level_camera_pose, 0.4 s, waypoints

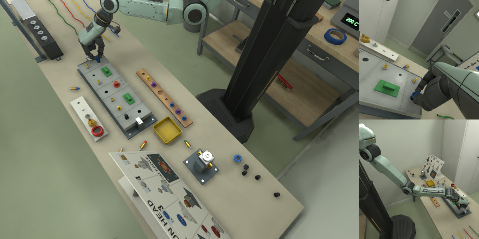R -372 712 721, -5 100 -2, -91 -5 -41, 0, tips 19 44 148, 22 68 150, 8 54 76, -13 52 68. Camera 799, 4 88 47, 100 -4 0
R407678430495600498409495459000t500500500i500500500m500500500r500500500

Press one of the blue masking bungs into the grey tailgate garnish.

R407682430t502516494i502484494
